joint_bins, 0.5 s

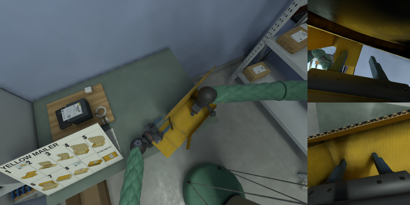R joints 23 39 -53 106 -139 89 -133, 596 -186 815, 0 0 -100, -7 100 0, 70. L joints 29 37 -64 86 132 -40 86, 663 24 840, 4 -96 -26, 99 7 -10, 58. Torso joints 914. Base. Camera 528 198 1655, 31 -24 -92, -66 -75 -3

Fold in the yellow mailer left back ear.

128 128 128 128 128 128 128 161 132 119 122 125 124 135 132 135 128 128 128 128
